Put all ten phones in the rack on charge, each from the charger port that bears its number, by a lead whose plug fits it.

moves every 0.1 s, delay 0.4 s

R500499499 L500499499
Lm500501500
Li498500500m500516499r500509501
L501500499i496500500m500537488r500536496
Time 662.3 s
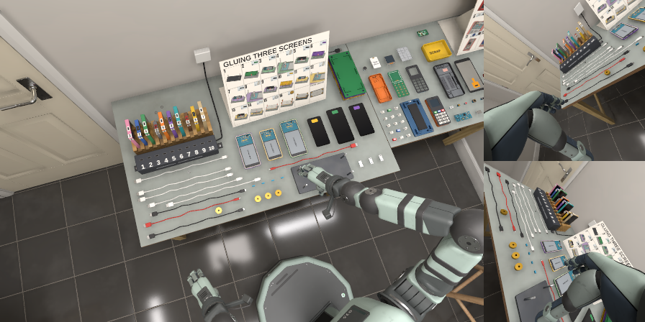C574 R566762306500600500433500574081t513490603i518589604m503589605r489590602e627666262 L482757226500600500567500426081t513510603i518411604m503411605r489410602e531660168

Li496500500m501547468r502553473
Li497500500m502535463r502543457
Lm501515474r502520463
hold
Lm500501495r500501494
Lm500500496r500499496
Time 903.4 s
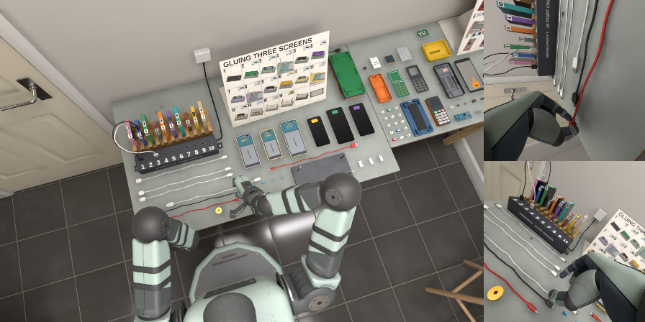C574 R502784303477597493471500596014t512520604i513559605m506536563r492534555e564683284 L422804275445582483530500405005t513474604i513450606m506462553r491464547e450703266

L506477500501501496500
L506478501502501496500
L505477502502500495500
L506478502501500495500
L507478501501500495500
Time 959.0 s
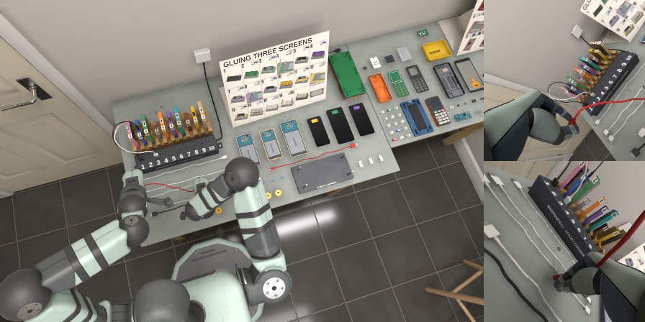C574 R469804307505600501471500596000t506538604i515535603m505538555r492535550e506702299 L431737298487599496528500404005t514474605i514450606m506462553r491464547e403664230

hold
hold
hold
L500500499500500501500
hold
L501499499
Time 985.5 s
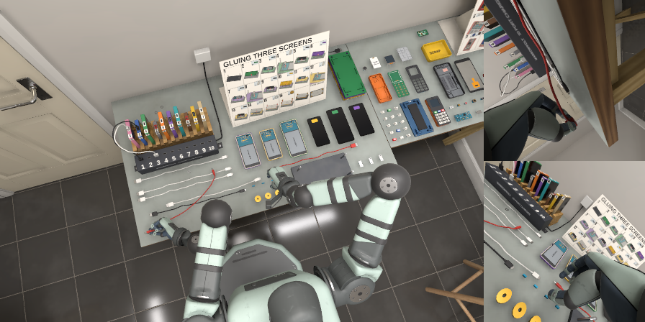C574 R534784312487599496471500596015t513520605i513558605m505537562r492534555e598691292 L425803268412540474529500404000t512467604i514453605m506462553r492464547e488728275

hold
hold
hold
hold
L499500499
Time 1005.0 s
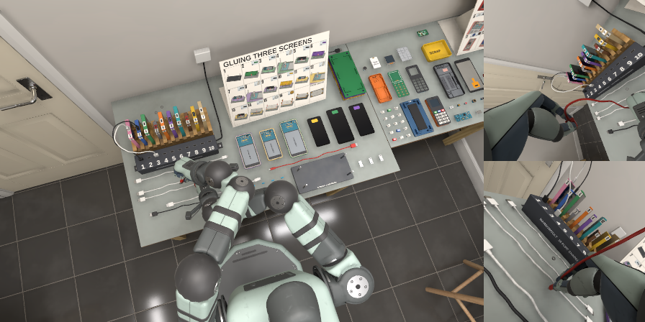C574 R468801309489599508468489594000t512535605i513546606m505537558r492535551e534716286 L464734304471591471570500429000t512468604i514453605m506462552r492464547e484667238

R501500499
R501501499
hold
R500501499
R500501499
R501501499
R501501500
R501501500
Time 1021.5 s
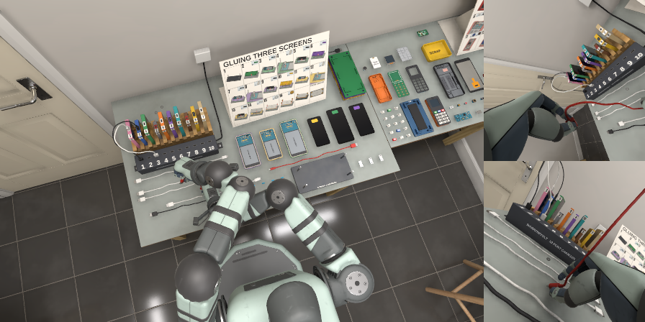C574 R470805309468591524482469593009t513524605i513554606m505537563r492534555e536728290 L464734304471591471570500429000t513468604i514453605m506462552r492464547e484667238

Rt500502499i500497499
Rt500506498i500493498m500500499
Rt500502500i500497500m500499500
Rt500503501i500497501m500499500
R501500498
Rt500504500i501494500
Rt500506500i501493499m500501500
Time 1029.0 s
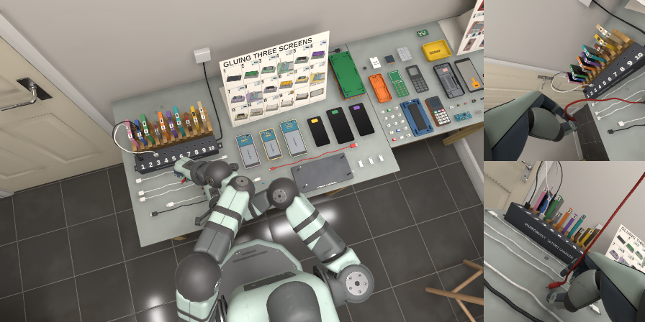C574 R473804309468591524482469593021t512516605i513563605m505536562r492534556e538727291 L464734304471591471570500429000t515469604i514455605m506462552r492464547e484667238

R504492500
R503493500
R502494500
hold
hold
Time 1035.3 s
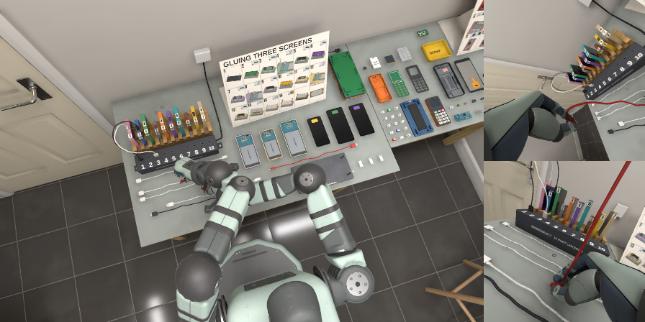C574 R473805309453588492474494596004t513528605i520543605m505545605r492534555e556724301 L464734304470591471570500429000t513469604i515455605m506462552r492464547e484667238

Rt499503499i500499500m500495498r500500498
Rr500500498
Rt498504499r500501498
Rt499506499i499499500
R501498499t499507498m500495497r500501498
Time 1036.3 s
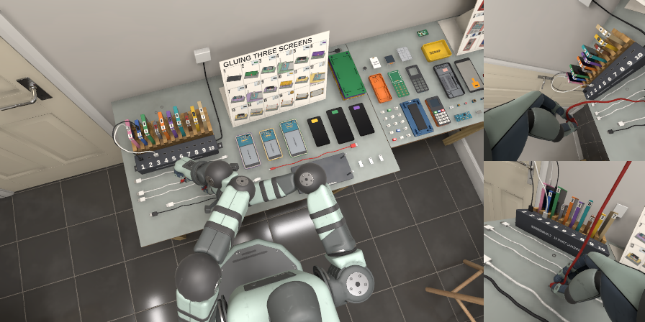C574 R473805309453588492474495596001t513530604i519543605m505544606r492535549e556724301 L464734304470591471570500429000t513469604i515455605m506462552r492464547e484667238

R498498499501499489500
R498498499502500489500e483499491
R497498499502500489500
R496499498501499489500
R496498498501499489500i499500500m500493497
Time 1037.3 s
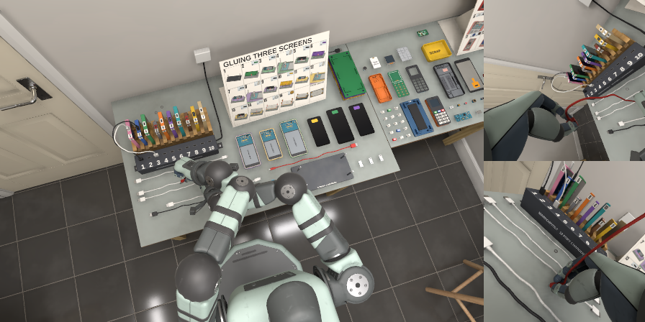C574 R471804309486599495471501596001t513530604i519543604m505544606r492536547e541720293 L464734304470591471570500429000t514469604i514454605m506462552r492464547e485667238

R497498499501500493500e488506490
R498499499501500496500
hold
hold
R501499499500500500500 Lt504475488
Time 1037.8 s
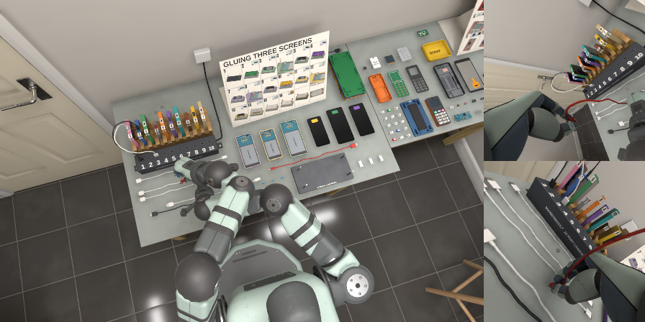C574 R469804309504600498471503596001t513530604i519543604m506544606r492536547e531720285 L463734304471591471570500429000t515469604i514454605m506462552r492464547e485667238

hold
hold
hold
R501501499t497507498i501500500m499493496
R501502499
R501502499e501507502
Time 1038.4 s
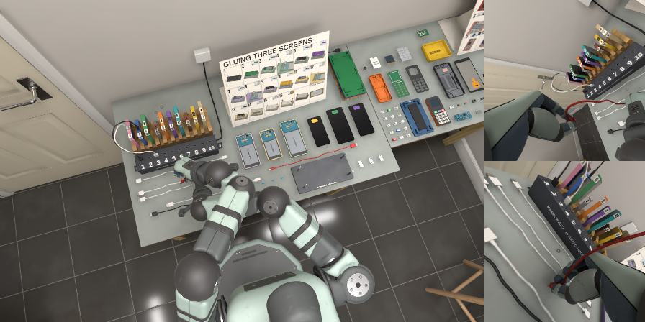C574 R468804309506600499471503596001t513530604i519543604m506544606r492536547e529722283 L464734304471591471570500429000t515469604i514454605m506462552r492464547e484666239

R501501499
R501501499m500493496
R501499499t498509497m500492496 Lt502476488
hold
Ri499499500
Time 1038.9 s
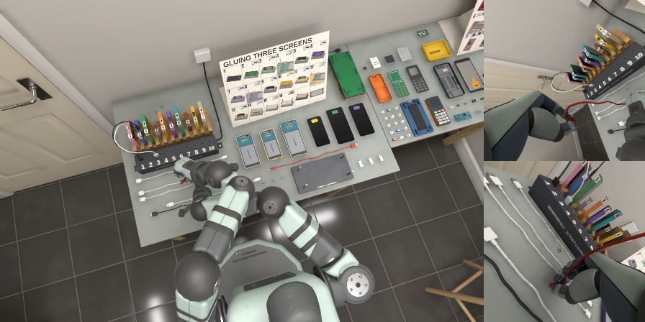C574 R468804308506600499471503596001t512530604i520543604m505544605r492536547e529723284 L464734304471591472570500429000t515469604i514454605m506462552r492464547e484667238

hold
hold
hold
hold
R501500499
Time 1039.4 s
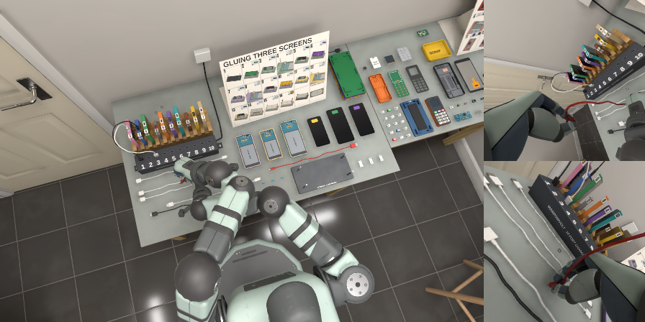C574 R468804308506600499471503596001t512530604i520544605m507544606r492536547e529723284 L463734304471591471570500429000t514468604i514454605m506462552r492464547e484667238

Rt499510497m498491495r500500499
hold
hold
Rt500511496m497490494
hold
Ri500498499
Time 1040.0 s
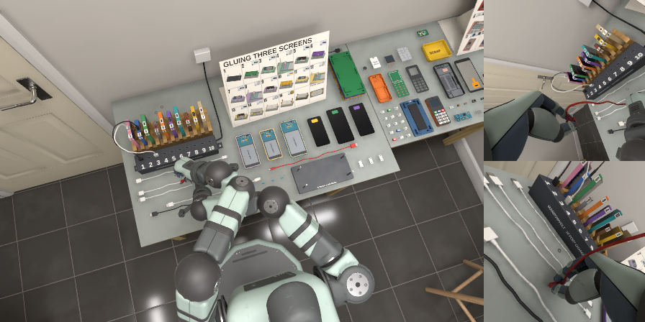C574 R468804308506600499471503596002t512530605i519544605m507544606r492536547e529723284 L464734304471591472570500429000t514468604i514454605m506462552r492464547e484667238

Rt501510497i499496498m501496498
Rt501504499i499497499m501502502
Rt500499501m501503503r500500501
Rt500497501r500500502
Rt500499500
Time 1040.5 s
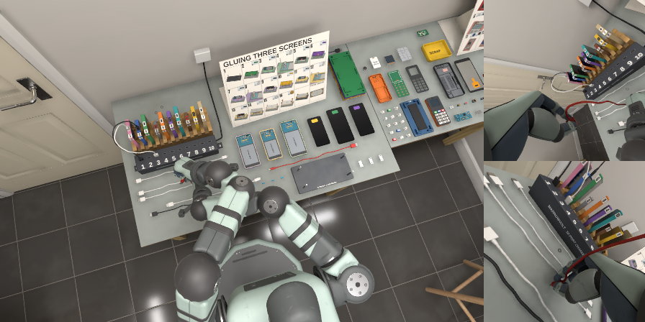C574 R468804308506600499471503596000t512536602i520544605m504536601r492536546e529723284 L464734304471591471570500429000t514468604i514454605m506462552r492464547e484667238

Rt500502500i500498500m500499500
Rt500503499m500499499
Rt500504499i500498499m500498499r500500499
Rt500505498i499497499m500498499
Rt500506498i499497499m500497499
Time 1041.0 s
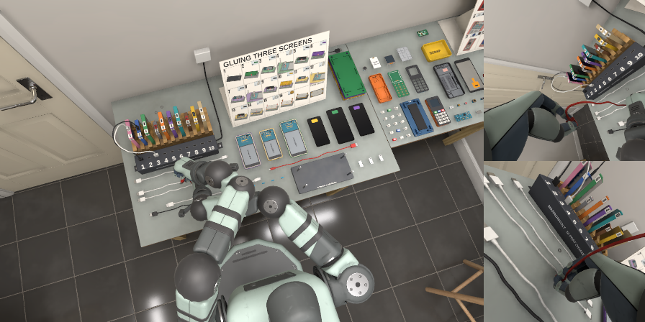C574 R468804308506600499471503596000t514536603i519542604m505539604r492536548e529723284 L464734304471591471570500429000t514468604i514454605m506462552r492464547e484667238

hold
hold
R501497499t500503499m500498499
R501495498t500502499i500499499m500501500r500500501
R501494498t499496501i501504500m500507501r500499504
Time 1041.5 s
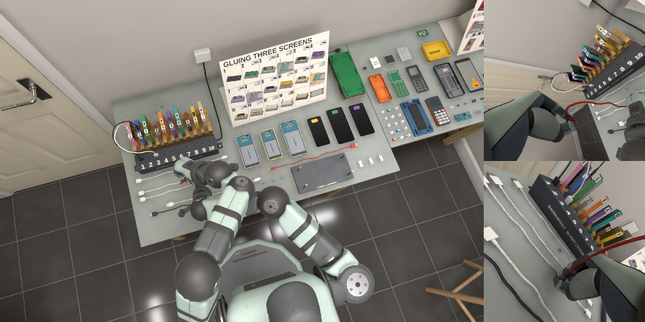C574 R468804308506600499471503596000t514538603i519541605m505538604r492536547e529723284 L464734304471591471570500429000t514468604i514454605m506462552r492464547e484667238

R501494499t499496502i501504501m501507502r500498507 Lt502476489i504522488
R501494499t499492502i501507501m501510502r500499505
R502493499t499495501i500504500m500505501r500499504
R502493500t499494500i500506500m499506500
R502494500t500499500i500503500m499501500
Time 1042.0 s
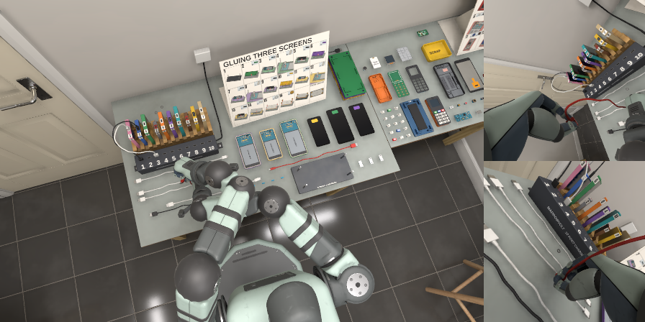C574 R468803308506600499471503596000t514537603i520543605m505541604r492535550e529722284 L464734304471591471570500429000t514468604i514454605m506462552r492464547e484667238

R502494501t500496500i500504500m500504500
R502494501t500498500i500501500m500502500
R503494502t500495500i500504500m500505500
R503495501t500493500i500507500m500507500
Rt500490500i500510500m500510500
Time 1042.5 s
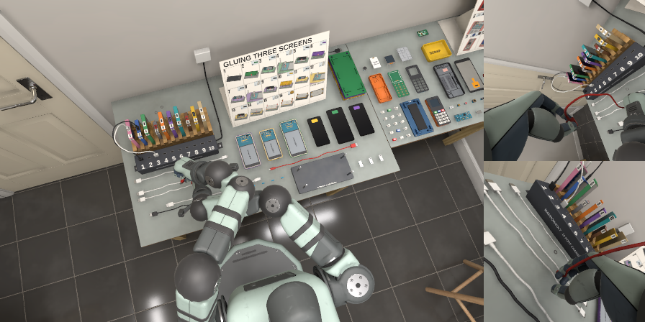C574 R469800308506600499471503596009t513529604i520551605m505550605r492534555e530720284 L464734304471591471570500429000t514469604i514454605m506462552r492464547e484667238

R501498499t500491500m500508500
Rm500505500
hold
hold
hold
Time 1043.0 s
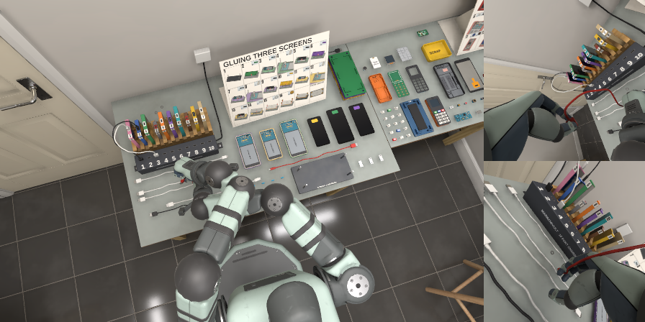C574 R469798309506600499471503596030t513519604i520561605m505560605r492534555e531719285 L464734304471591471570500429000t514469604i514454605m506462552r492464547e484667238

hold
hold
hold
hold
hold
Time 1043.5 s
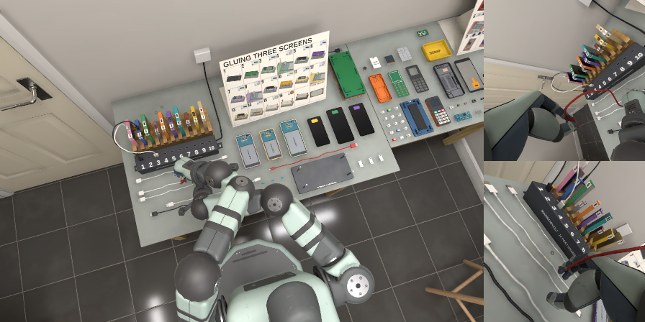C574 R469798309506600499471503596034t513516604i520562605m505562605r492534555e531719285 L464734304471591471570500429000t514469604i514454605m506462552r492464547e484667238

hold
Lt501476489
hold
hold
hold
hold
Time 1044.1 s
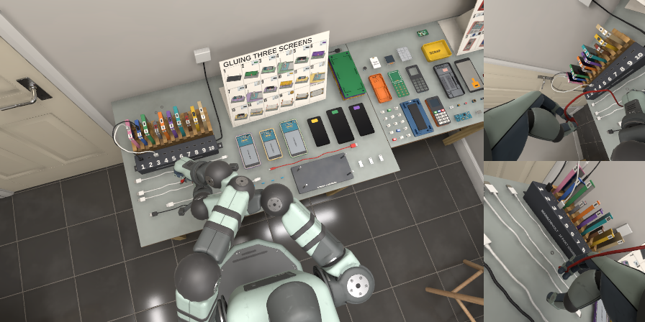C574 R469798309506600499471503596034t513516604i520562605m505562605r492534555e531719285 L464734304471591471570500429000t514469604i514454605m506462552r492464547e484667238

hold
hold
hold
Lt506476489
hold
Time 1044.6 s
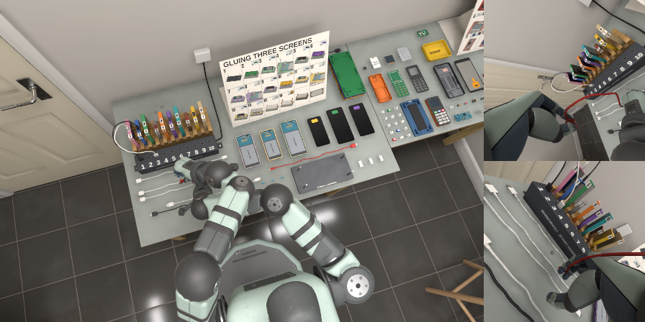C574 R469798309506600499471503596034t513516604i520562605m505562605r492534555e531719285 L464734304471591471570500429000t511468604i514454605m506462552r492464547e484667238

hold
hold
hold
hold
hold
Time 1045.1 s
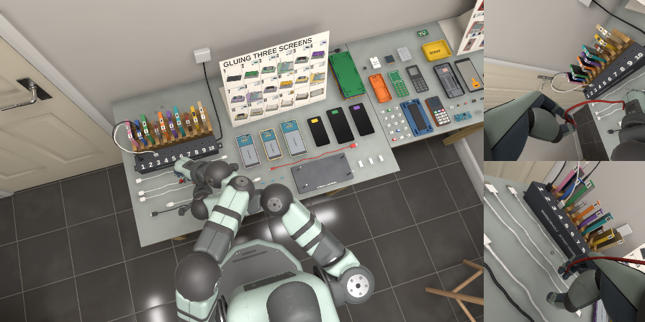C574 R469798309506600499471503596034t513516604i520562605m505562605r492534555e531719285 L464734304471591471570500429000t510468604i514454605m506462552r492464547e484667238

Lt508476489
hold
R502500499500500501500
R502500498500500503500
R504501496499500505500
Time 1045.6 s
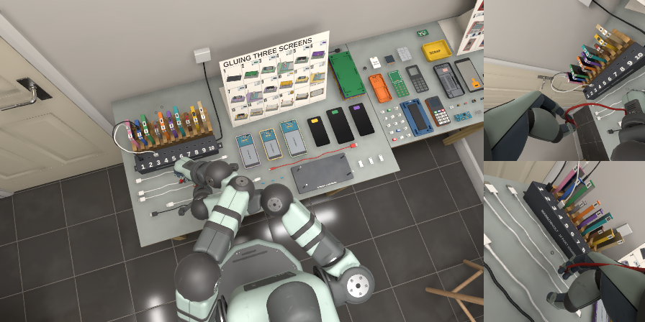C574 R469798309506600499471503596034t513516604i520562605m505562605r492534555e531719285 L464734304471591471570500429000t510468604i514454605m506462552r492464547e484667238

R505501495499500507500
R506501495498500508500
R506501495498500508500
R506502495498500509500
R507502494498500510500
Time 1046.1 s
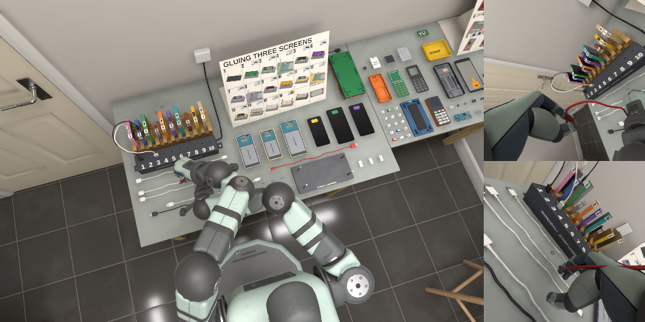C574 R470798308501600498471503596034t513516604i520562605m505562605r492534555e534718288 L463734304471591472570500429000t513469604i514454605m506462552r492464547e484667238

R507502494498501510500
R507502494498501509500
R506502495498500509500
R505502495498500508500
R504501495499500507500
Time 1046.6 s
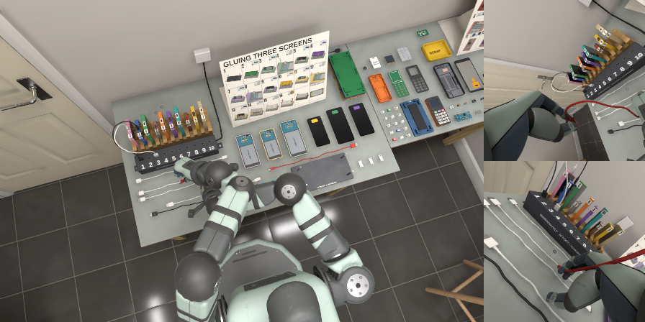C574 R472799306487599495470501596034t513516604i520562605m505562605r492534555e542719293 L464734304471591471570500429000t514469604i514454605m506462552r492464547e484667238

R503500496499500505500
R503500498
R502500498500500501500
hold
Lt503475489
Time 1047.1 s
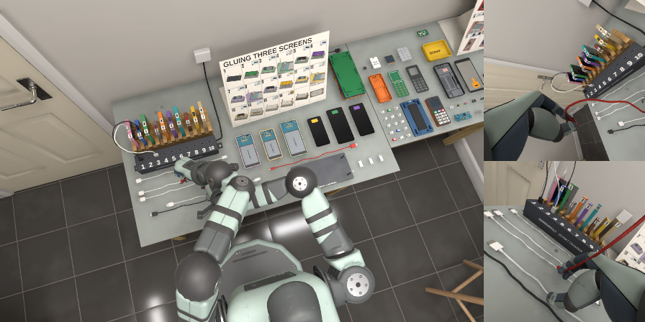C574 R474800303472596492471500596034t513516604i520562605m505562605r492534555e550721298 L464734304471591471570500429000t514469604i514454605m506462552r492464547e484667238

R500499500
Rt500499501i499502501m500499499
Rt500492501i498510501m499488493
Rt500483501i496519501m499477478
Rt500478499i495521499m500477468
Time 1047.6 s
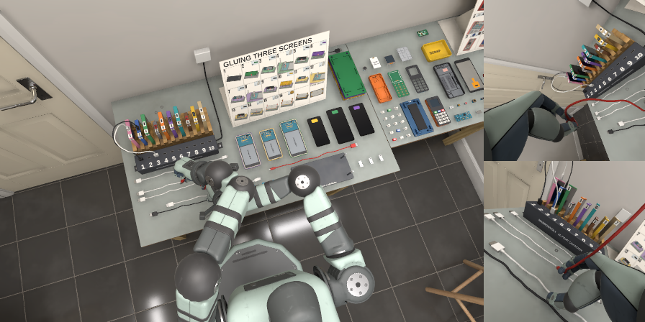C574 R475801303470595491471500596034t513516604i520562605m505562605r492534555e551721299 L464734304471591471570500429000t514469604i514454605m506462552r492464547e484667238

Rt500481498i495516497m501488470
Rm501498482
Rm501499492
Rm500499495
Rt500501500i499499500
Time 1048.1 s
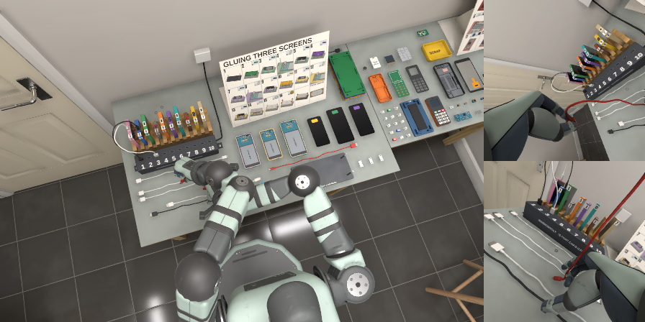C574 R475801303470595491471500596048t512500606i516581606m504540584r492534555e551721299 L464734304471591471570500429000t514468604i514454605m506462552r492464547e484667238

R501500499
R503500500501501501500t500504501
R504501501502501503500i500498501
R505501502503502504500t500504501i500495501
R505501502503502504500t500503501
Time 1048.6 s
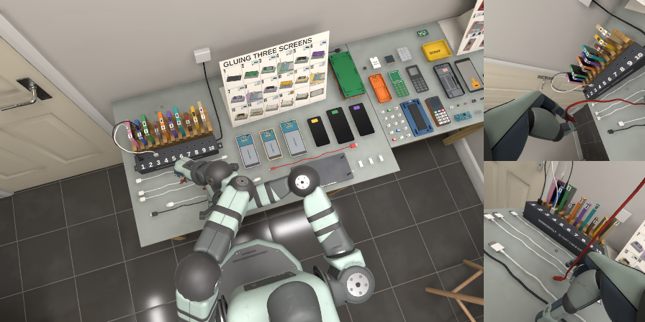C574 R475801303470595491471500596059t513490603i513588604m505536563r492534555e551721299 L464734304470591471570500429000t514468604i514454605m506462552r492464547e484667238

R505502503503502504500t500506501i500493501m500500498r500500499
R505503503503502504500t500502500i500498500m500500499r500500501 Lt502475488
R504503503504502505500t500504500i500496500
R502502503504502505500t500506500i500496500m500500501r500500501
R502501502503503505500t500504500i500495500
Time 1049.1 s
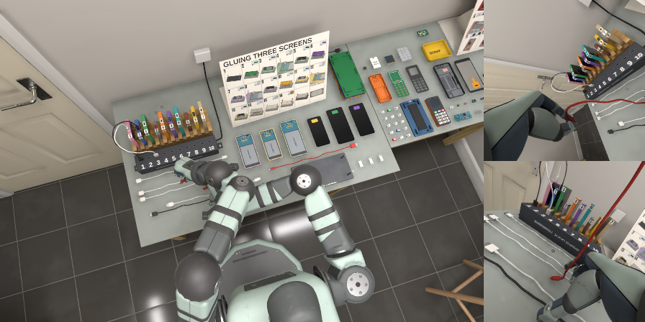C574 R476801305465594496474494596052t513495605i512582605m505536563r492534555e553722300 L464734304470591471570500429000t514468604i514454605m506462552r492464547e484667238

R501501502503502504500t500505500i500495500
R500501502503502503500t500507500i500495500
R498501503502501502500t500510500i500493500
R496501502t500509500i500495500e501505500
R495501502t500508500i500494500
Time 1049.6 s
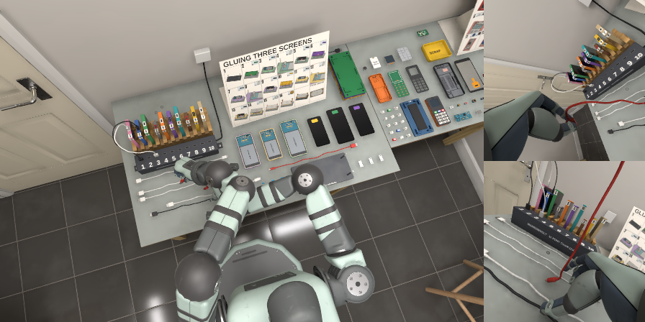C574 R477803307458591502478487597042t513502605i513576605m505536562r492534556e554724301 L464734304470591471570500429000t513468604i514454605m506462552r492464547e484667238

R496501501t500507500i500495500
R497500500t500509500i500492500
R498500498t500504500i500491500
R498500498t500504500i500495500
Rt500501500i500497500
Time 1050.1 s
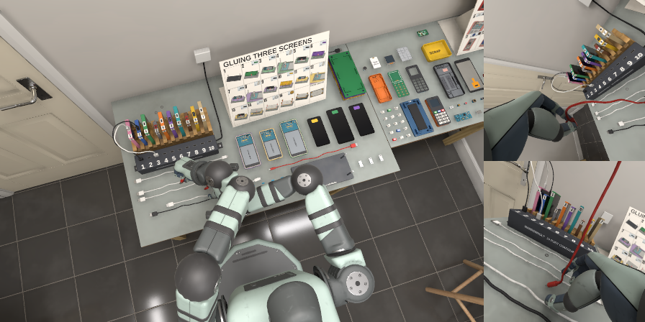C574 R476803309455589505480484597026t513513605i513568605m505536562r492534556e554726301 L464734304470591471570500429000t513468604i514454605m506462552r492464547e484667238

Rt500506499i500495499m500500499r500500499
Rt500502500i500497500m500501500
Rt500504499i500496499m500500499
Rt500499500i499500500m500500501
Ri499500500
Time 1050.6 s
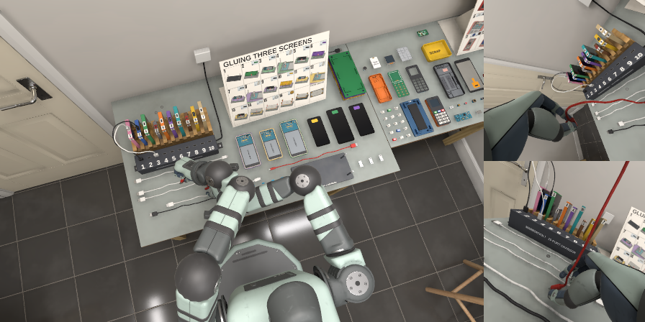C574 R475804309455589505480484597014t513521605i513559606m505536562r492534556e553727300 L464734304470591471570500429000t513468604i514454605m506462552r492464547e484667238

Rt500499500i500501500
hold
hold
hold
R501499499
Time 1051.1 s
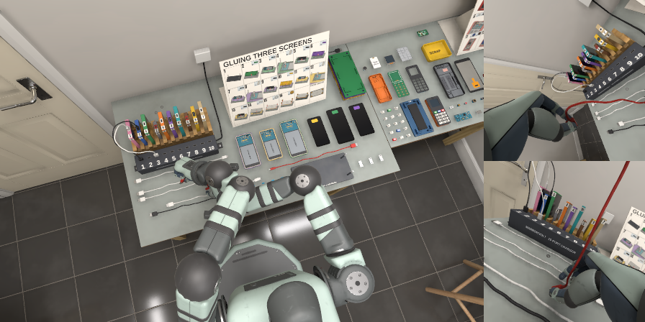C574 R475804309455589505480484597010t513523605i512556605m505536562r492534555e553727300 L464734304470591471570500429000t513468604i514454605m506462552r492464547e484667238

R502499500499500500500 L500500499
R503499500498499500500
R503499500498498500500 L501501499
R504499499497498500500
R504498499497498499500
R504498500497499499500
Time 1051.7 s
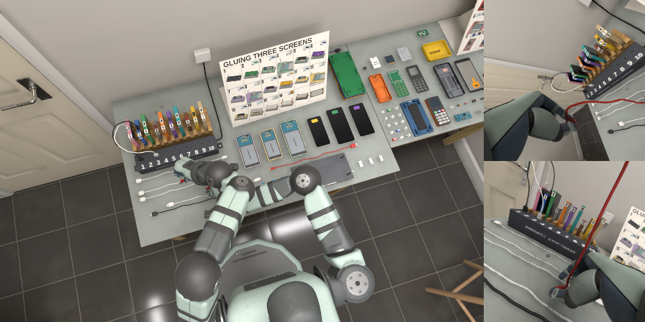C574 R475804309455589505480485597010t513523604i513556605m505536563r492534555e553727300 L464735304470591471570500429000t513468604i514454605m506462552r492464547e484667238

R503498500498499500500 L500500499
R503499499498499500500
hold
R501499499 L500500499
L500500498
